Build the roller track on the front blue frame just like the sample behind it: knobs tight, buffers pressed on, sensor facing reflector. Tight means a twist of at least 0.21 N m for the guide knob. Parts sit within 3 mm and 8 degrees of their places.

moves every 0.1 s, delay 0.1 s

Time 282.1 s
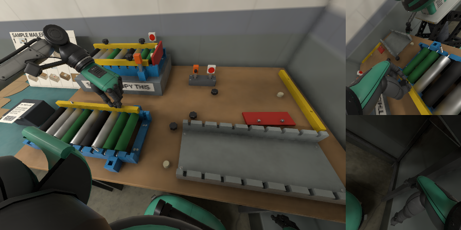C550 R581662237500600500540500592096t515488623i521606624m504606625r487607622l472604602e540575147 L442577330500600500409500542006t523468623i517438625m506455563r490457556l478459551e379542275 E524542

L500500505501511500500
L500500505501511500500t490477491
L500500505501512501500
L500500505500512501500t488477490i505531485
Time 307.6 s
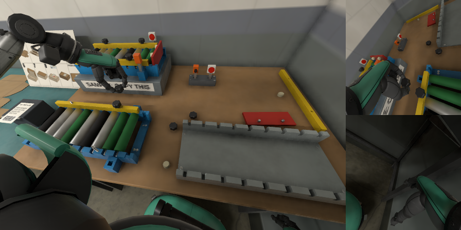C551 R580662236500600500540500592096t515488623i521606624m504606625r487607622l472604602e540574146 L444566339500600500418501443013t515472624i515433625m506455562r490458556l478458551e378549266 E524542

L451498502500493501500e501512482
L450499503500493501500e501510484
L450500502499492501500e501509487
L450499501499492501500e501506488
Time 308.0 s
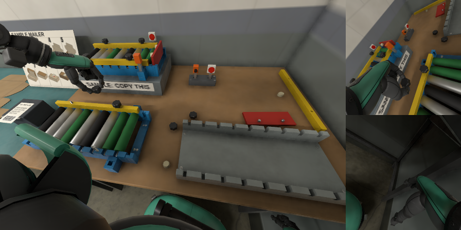C551 R581662236500600500540500592096t515488623i521606624m504606625r487607622l472604602e540575146 L423565340500600501425501434013t515472624i515433625m506455562r490458556l478458551e378557257 E524542

L450503499499494501500e502507489
L450504498e502504491
L454507498e501502493
L461510498e500502495
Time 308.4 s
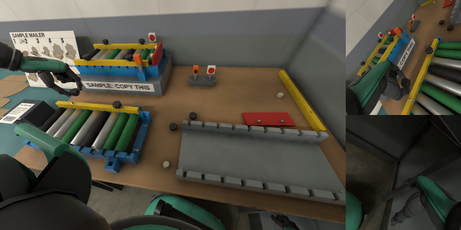C550 R581662236500600500540500592096t515488623i521606624m504606625r487607622l472604602e540575146 L401568340500600500430500429013t515472624i515433625m506455562r490458556l478458551e379560253 E524542

L473512499e500503495
L487512500e501503496
L497509500
L500505500
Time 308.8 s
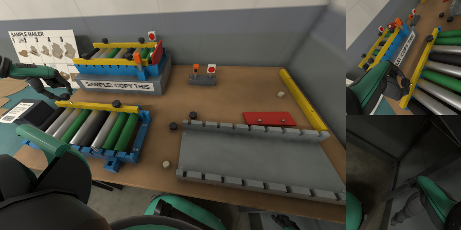C551 R581662236500600500540500592096t515488623i521606624m504606625r487607622l472604602e540575146 L392572339500600500430500429013t515472624i515433625m506455562r490458556l478458551e379560250 E524542

hold
hold
hold
L501500500
L502503499
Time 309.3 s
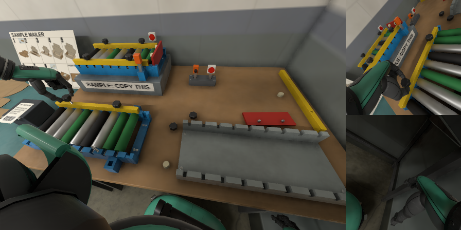C551 R581662236500600500540500592096t515488623i521606624m504606625r487607622l472604602e540575146 L392573339500600500430500429013t515472624i515433625m506455562r490458556l478458551e379561250 E524542

L502505499
L502504500
L501502500
L500501499
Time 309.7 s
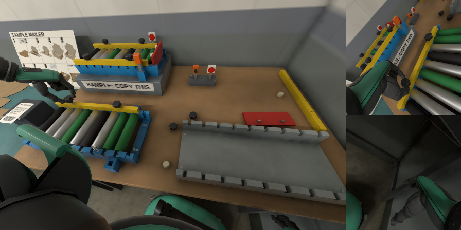C551 R581662236500600500540500592096t515488623i521606624m504606625r487607622l472604602e540575146 L393575339499600500430500429013t515472624i515433625m506455562r490458556l478458551e380561249 E524542

L500501499
L501501500
L501502500
hold
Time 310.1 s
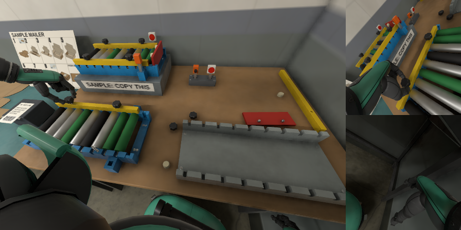C551 R581662236500600500540500592096t515488623i521606624m504606625r487607622l472604602e540575146 L393575339500600500430500429013t515472624i515433625m506455562r490458556l478458551e380561249 E524542

L500501500
L500502500
hold
L500500500
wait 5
Lt501491498i501509498
Lt500500499i500500499m500500502r500500501l500500501
Lt500505500i500495500r500501502l500501502
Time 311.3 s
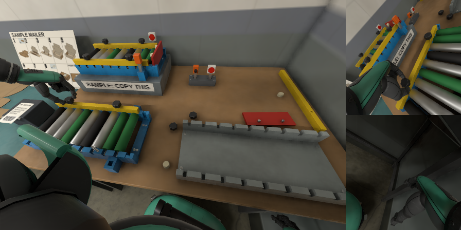C551 R581662236500600500540500592096t515488623i521606624m504606625r487607622l472604602e540575146 L393576339500600500430500429014t515472624i515433625m506455562r490458556l478458551e380561249 E524542

Lm500500503r500501503
Lt501503500i499497500l501501502
Lt502501500m500500502r500500502
Li499500500m500501502r500500502l501500501
Lt501497500i500503500l500500501
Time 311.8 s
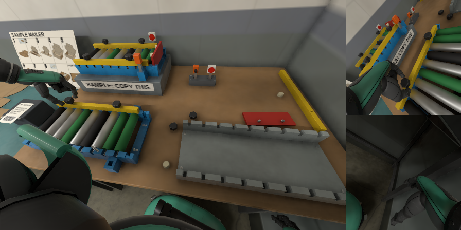C551 R581662236500600500540500592096t515488623i521606624m504606625r487607622l472604602e540575146 L393576339500600500430500429020t516477624i514428625m506455566r490459560l479459553e380561248 E524542

Lt500493499i501507499l500500501
Lt500488498i502512498m500500501r500500501
Lt500488498i502512498l500500501
Lt498489498
Lt496489498i502511498m500499501r500500501
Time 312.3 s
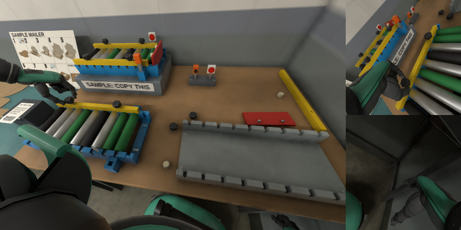C551 R581662236500600500540500592096t515488623i521606624m504606625r487607622l472604602e540575146 L393576339500600500430500429013t517472624i515433625m506456567r490459561l478459555e380561248 E524542

Lt496489498i504511498
Lt494488497i505512497
Lt495486498i506513497m500500501
Lt495485498i505513497
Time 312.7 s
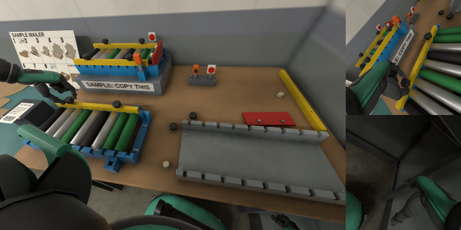C551 R581662236500600500540500592096t515488623i521606624m504606625r487607622l472604602e540575146 L393576339500600500430500429013t512472624i519433625m506455568r490459562l478459555e380561249 E524542

Lt497484498i504514497
Lt499484498i501513497
Lt501485498i499512497
Lt496498500i503500500
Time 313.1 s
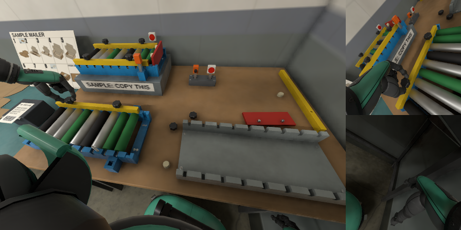C551 R581662236500600500540500592096t515488623i521606624m504606625r487607622l472604602e540575146 L393576339499600500430500429006t502468625i528439625m506455569r490459562l478459555e380561249 E524542

Lt495500500i504498500
Lt497502499i502496500
Lt504505499i496493500
Lt512508500i488491500
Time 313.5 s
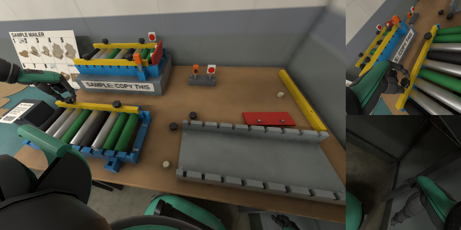C551 R581662236500600500540500592096t515488623i521606624m504606625r487607622l472604602e540575146 L393576339499600500430500429006t497468625i532438625m506455569r490459562l478459555e380561248 E524542

Lt517508500i484493500
Lt515504500i488497500
Lt508497499i494504499
Lt503491498i499510498
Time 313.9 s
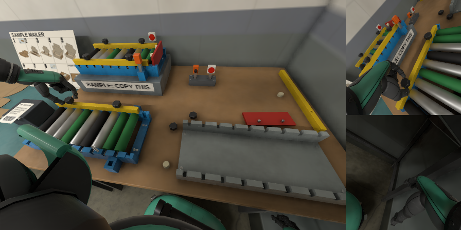C551 R581662236500600500540500592096t515488623i521606624m504606625r487607622l472604602e540575146 L393576339500600500430500429019t514475625i516429625m506455569r490459562l478459555e380561248 E524542

Lt500487498i501513498
Lt498489498
Lt497489498i502511498
Lt496489497i503511497
